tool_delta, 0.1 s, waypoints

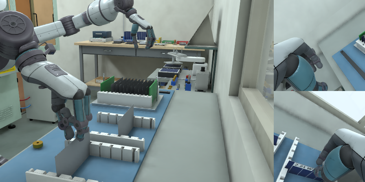R -139 245 513, 9 100 -3, 88 -9 -46, 0, tips 21 45 153, 24 72 155, 9 54 92. L 29 125 1341, 0 100 0, -94 -1 34, 41, tips 22 -27 153, 30 -89 155, 6 -88 155. Base. Camera 351, 0 27 96, 100 -2 0

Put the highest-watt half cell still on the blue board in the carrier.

R498498515500500500500t500500500i500500500m500500501 L499500500500500500501t500501500i500499500m500499500 B501500500
